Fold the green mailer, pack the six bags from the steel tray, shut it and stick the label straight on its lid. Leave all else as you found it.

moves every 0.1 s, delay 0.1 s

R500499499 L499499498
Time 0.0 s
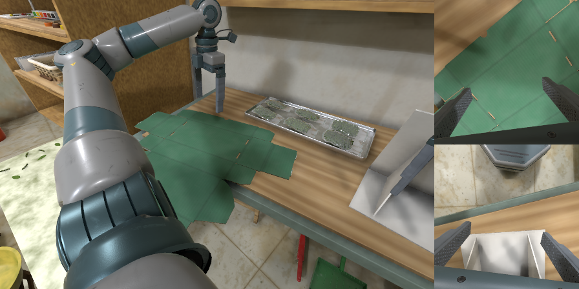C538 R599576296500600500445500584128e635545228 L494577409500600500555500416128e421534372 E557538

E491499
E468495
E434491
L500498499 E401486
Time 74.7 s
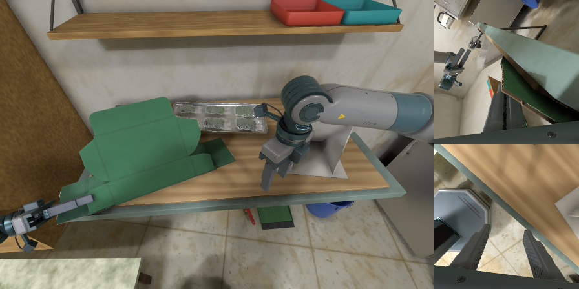C546 R543616327500600500579500561061e626562321 L403640328591500541470569566001e362620219 E500546

hold
hold
L501499499499500500500
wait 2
L502498498502500501500
L502497497505500503500
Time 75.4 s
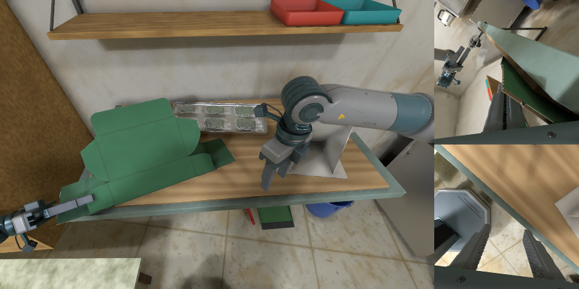C546 R542617327500600500579500561061e626562321 L403641328591500541471570565001e362621219 E500546

L503496496511500505500
L504494494515500507500
L504493493518500508500
L504493491520500509500
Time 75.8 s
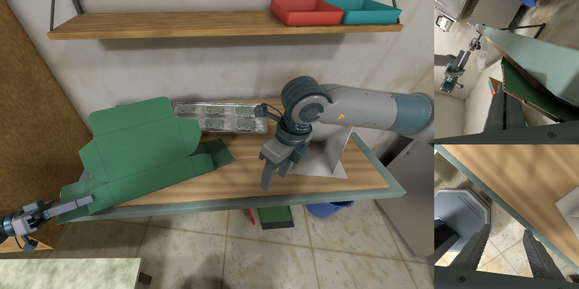C546 R542617327500600500579500561061e626562321 L404639327591500542467559573001e364622217 E500546

L504494490521500509500
L505495490522501510500
L505495490522501510500
L504496490521500510500
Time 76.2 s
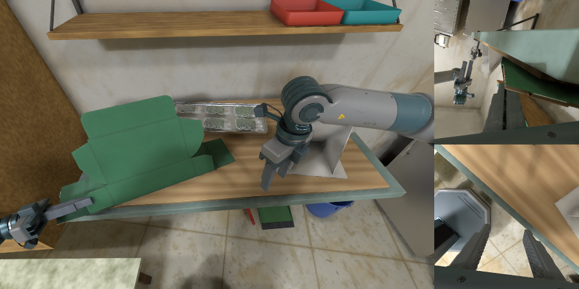C546 R542617327500600500579500561061e626562322 L405638324591500541461536585001e368626215 E500546

L504497490521500510500
L505498490521500509500
L505499490520501509500
L505499492517500508500
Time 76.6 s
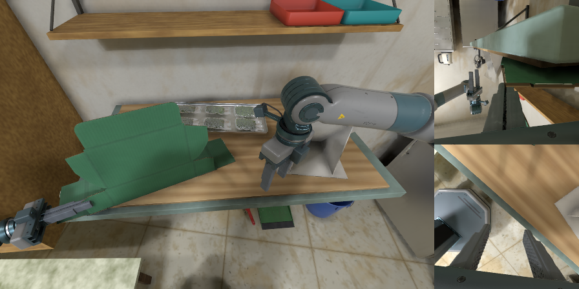C546 R542617327500600500579500561061e626562322 L406637321591500542459509591001e372629212 E500546

L504499493513500506500
L503499495509500504500
hold
hold
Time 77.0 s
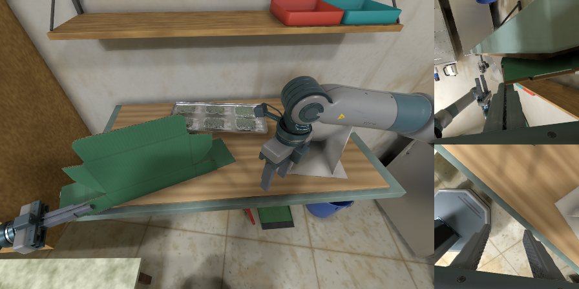C546 R542617327500600500579500561061e626562322 L407637319591500542459492591001e374631211 E500546

hold
hold
L501499499500500500540
L501499499500500500540
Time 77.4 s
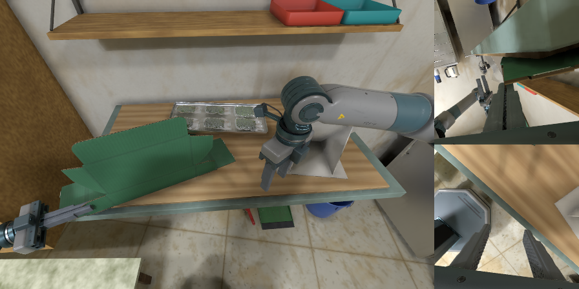C546 R542617327500600500579500561061e626562322 L407637319591500541459491591023e374631211 E500546

L501499499500500500522
hold
hold
hold
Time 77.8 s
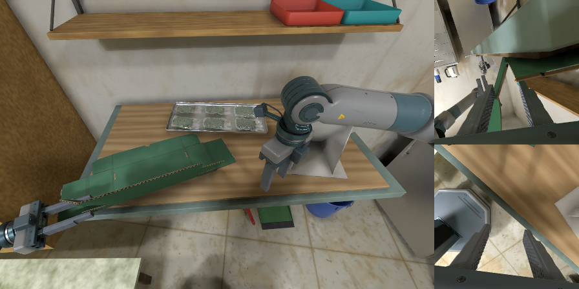C546 R542617327500600500579500561061e626562322 L407637319591500541459491591045e374631211 E500546

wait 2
L502498497505500502503
L503497495510501504495
L504496493513501506500
L504496493514501507497
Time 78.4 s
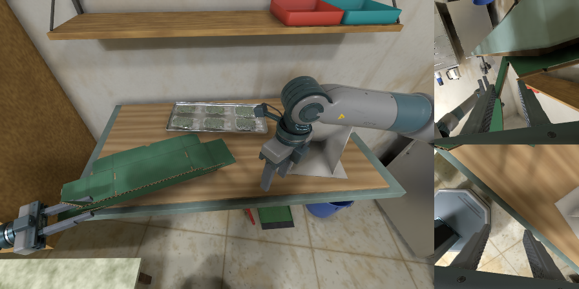C546 R542617327500600500579500561061e626562322 L408637318591500541459485590040e375631210 E500546

L504496493514501507500
L505496492515501506500
L505496492515501506500
L505497493514501506500
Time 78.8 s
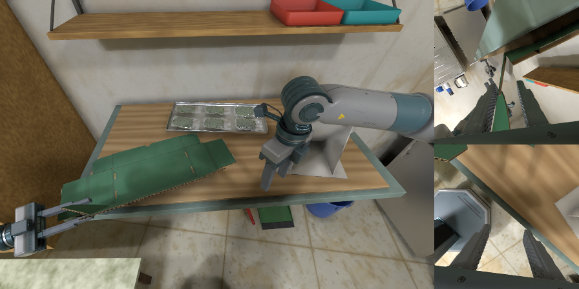C546 R542617327500600500579500561061e626562322 L409636315592500540463465586037e378634209 E500546

L503498495510501504500
L502498497505500502503
hold
L501499499500500500460
